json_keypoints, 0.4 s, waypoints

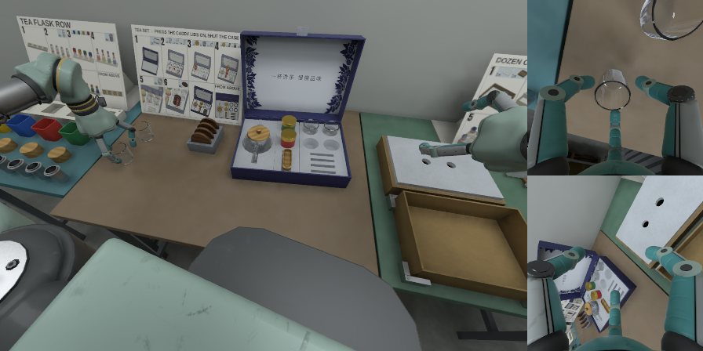R 514 -208 248, 77 13 -63, -62 -8 -78, 95, tips 0 -56 147, 49 28 147, -48 28 147. L 352 623 52, 0 0 -100, 92 -39 0, 67, tips 0 41 147, 36 -21 147, -36 -20 146. Base. Head 22 52. Camera 93 29 522, 56 23 -79, 37 -93 0
{"right": {"points": [421.7, -224.0, 323.7, 549.7, -203.7, 293.2, 477.8, -212.7, 203.5], "thumb": [0.0, -55.7, 146.5], "index": [48.7, 28.1, 146.8], "middle": [-47.8, 27.6, 146.9]}, "left": {"points": [352.0, 623.4, 171.8, 392.3, 606.2, 52.0, 312.4, 639.7, 51.7], "thumb": [0.0, 41.3, 146.6], "index": [35.8, -20.5, 146.7], "middle": [-35.8, -20.5, 146.2]}, "base": [0.0, 0.0, 0.000], "head": [0.380, 0.915]}

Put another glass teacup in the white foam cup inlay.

{"right": {"points": [421.6, -224.1, 323.7, 549.7, -203.8, 293.4, 477.6, -212.8, 203.4], "thumb": [0.0, -56.0, 147.1], "index": [48.4, 27.9, 146.8], "middle": [-48.1, 27.7, 146.9]}, "left": {"points": [351.9, 623.5, 171.7, 386.9, 608.5, 51.9, 317.6, 637.6, 51.6], "thumb": [0.0, 34.1, 146.7], "index": [30.4, -17.3, 146.7], "middle": [-30.6, -17.9, 146.2]}, "base": [0.1, -0.1, 0.000], "head": [0.382, 0.914]}
